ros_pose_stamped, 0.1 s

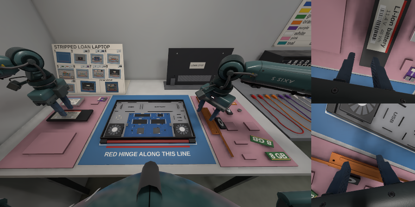R 416 -234 73, 6 2 -100, 82 57 6, 51. L 444 365 91, 0 0 -100, 100 -4 0, 33. Base. Head -2 41. Camera 113 -3 403, 75 -3 -66, -4 -100 0
right_pose: {position: {x: 0.4158, y: -0.2340, z: 0.0727}, orientation: {x: 0.463, y: 0.886, z: 0.020, w: 0.021}}
right_gripper: {position: 0.0508}
left_pose: {position: {x: 0.4436, y: 0.3646, z: 0.0909}, orientation: {x: 0.720, y: 0.694, z: -0.001, w: 0.001}}
left_gripper: {position: 0.0325}
base: {forward: 0.0000, left: 0.0000, turn_left: 0.000}
head: {pan: -0.041, tilt: 0.719}

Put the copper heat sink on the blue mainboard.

right_pose: {position: {x: 0.4206, y: -0.2482, z: 0.0718}, orientation: {x: 0.323, y: 0.946, z: 0.016, w: 0.012}}
right_gripper: {position: 0.0458}
left_pose: {position: {x: 0.4435, y: 0.3646, z: 0.0907}, orientation: {x: 0.720, y: 0.694, z: -0.001, w: 0.001}}
base: {forward: -0.0001, left: 0.0000, turn_left: 0.000}
